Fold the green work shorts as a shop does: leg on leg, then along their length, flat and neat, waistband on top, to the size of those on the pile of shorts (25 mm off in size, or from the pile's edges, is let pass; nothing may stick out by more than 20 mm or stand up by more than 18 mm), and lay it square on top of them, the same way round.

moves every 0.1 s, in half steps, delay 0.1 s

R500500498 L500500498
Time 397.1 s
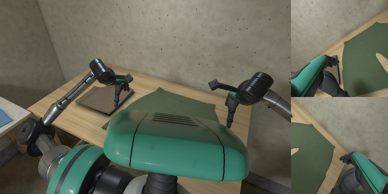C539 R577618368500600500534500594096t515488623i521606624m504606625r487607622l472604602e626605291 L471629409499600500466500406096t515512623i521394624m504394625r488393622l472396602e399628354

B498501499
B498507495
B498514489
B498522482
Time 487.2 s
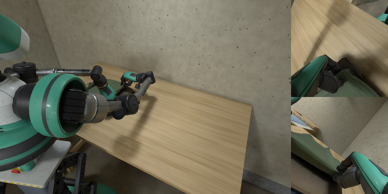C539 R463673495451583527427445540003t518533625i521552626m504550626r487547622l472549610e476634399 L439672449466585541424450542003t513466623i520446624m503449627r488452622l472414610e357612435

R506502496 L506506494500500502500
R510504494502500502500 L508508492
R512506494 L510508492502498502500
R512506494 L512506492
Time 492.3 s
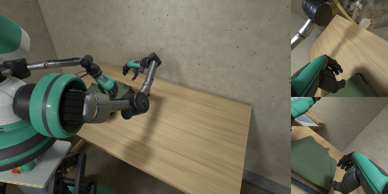C539 R475652489469593518418464545044t515517624i521577626m504577625r488577622l472579609e488628394 L446656443498598517413490548019t515470624i521436625m504434625r488437622l472434609e345608439

L480522503490500498500m500505500
L482524501488500498500t501491497i500504499m500502499
L484526501488498496500t500499500i500501500m500502500
L486528502490500498500t500494498i500503499m500502499
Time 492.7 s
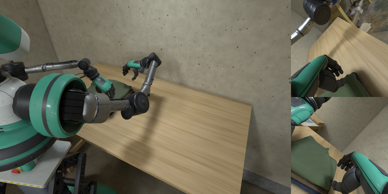C539 R475652489469593518418464545044t515517624i521577626m504577625r488577622l472579609e488628394 L442661443501600510413496548010t516465624i521440625m504440625r488440622l472438609e341613438

L486528502494500498500t501488496i499507498m500504499
L490530500t499503501i500499500m500500501
L492532498t500501501i500499501m500500501
L496532498t499509503i501496502m500498501
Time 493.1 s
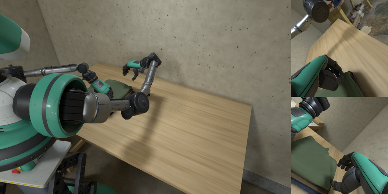C539 R475652489469593518418464545044t515517624i521577626m504577625r488577622l472579609e488628394 L439667443503600505412500548000t516457621i520444624m504442624r488440622l472438609e338617437

L498528498i500498501
L498526498t500504501e502504498
L500524500
L500520500
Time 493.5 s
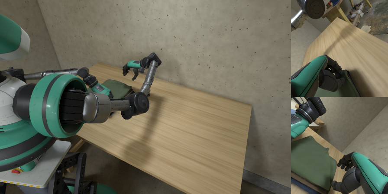C539 R475652489469593518418464545044t515517624i521577626m504577625r488577622l472579609e488628394 L439673443503600505412500548009t515465624i521441625m504441625r488440622l472438609e337620436

L500520498
hold
L500506500
hold
